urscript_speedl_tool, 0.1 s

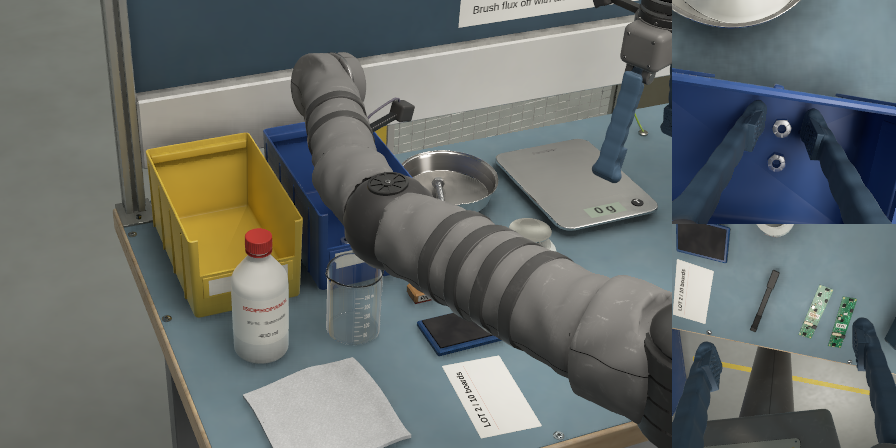R 364 654 1109, 0 100 0, 72 0 69, 124. L 69 904 1296, 27 96 10, 35 0 -93, 34. Camera 925, 1 57 82, 100 -2 0

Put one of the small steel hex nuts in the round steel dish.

speedl(in_tool([0.000, 0.000, 0.000, 0.00, 0.00, 0.00]), a=5) # right
rq_move(0) # right
speedl(in_tool([0.000, 0.000, 0.000, 0.00, 0.00, 0.00]), a=5) # left
rq_move(205) # left
